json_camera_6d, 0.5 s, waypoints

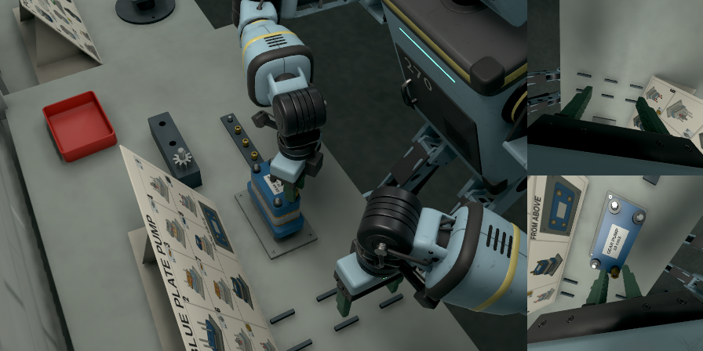R 58 25 1048, 1 62 79, 48 -69 54, 25. L 161 187 858, 2 61 79, -89 36 -26, 78. Base. Camera 992, -1 -61 -79
{"right": {"position": [0.058, 0.025, 1.048], "rotation": [-0.877, -0.373, 0.302, 0.480, -0.694, 0.536], "gripper": 0.025}, "left": {"position": [0.161, 0.187, 0.858], "rotation": [0.447, 0.702, -0.555, -0.894, 0.362, -0.262], "gripper": 0.078}, "base": [0.000, 0.000, 0.000]}

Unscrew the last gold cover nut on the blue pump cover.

{"right": {"position": [0.059, 0.026, 1.048], "rotation": [-0.750, -0.519, 0.410, 0.661, -0.600, 0.451], "gripper": 0.000}, "left": {"position": [0.161, 0.187, 0.858], "rotation": [0.447, 0.702, -0.555, -0.894, 0.362, -0.262], "gripper": 0.078}, "base": [0.000, 0.000, 0.000]}
